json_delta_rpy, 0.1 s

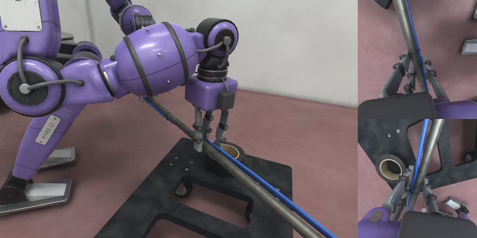R 478 -306 263, 1 1 -100, -98 -21 -1, 29. L 403 58 259, 0 1 -100, -98 -18 0, 25. Camera 253 -706 555, 31 83 -45, 94 -34 3

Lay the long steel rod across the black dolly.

{"right": {"position": {"x": -7.3, "y": -19.1, "z": -12.8}, "rotation": {"roll": -0.1, "pitch": 0.1, "yaw": -0.5}, "grip": 0.00}, "left": {"position": {"x": -3.9, "y": -18.1, "z": -12.4}, "rotation": {"roll": 0.1, "pitch": -0.1, "yaw": -0.5}, "grip": 0.00}}
